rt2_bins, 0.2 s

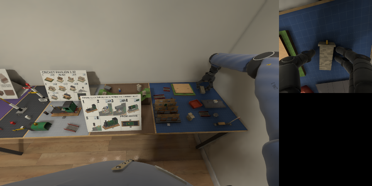R 995 -518 26, -4 1 -100, -4 -100 0, 63, tips 0 -44 176, 15 42 178, -15 42 178. Base. Camera 137 9 749, 66 14 -74, 20 -98 -1

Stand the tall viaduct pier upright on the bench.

0 128 128 128 128 128 128 184 128 138 128 128 118 128 128 118 128 128 128 128
